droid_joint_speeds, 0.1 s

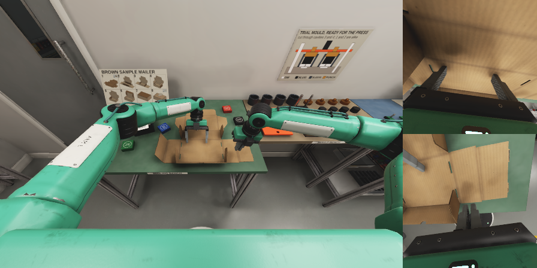R joints 82 50 -93 117 82 -75 67, 509 -175 99, 4 16 -99, 2 -99 -16, 5. L joints 80 6 -102 52 111 -94 44, 618 26 18, -49 0 -87, -1 -100 0, 100. Torso joints 687. Base. Head 0 48. Camera 133 -1 616, 67 0 -74, 0 -100 0

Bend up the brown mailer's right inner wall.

[0.04, 0.09, -0.16, -0.39, 0.06, 0.01, -0.47, 0.59, 0.01, 0.00, 0.00, 0.01, 0.00, -0.01, 0.01, 0.09, -0.007, 0.000, 0.000, 0.00, 0.00, 0.00]
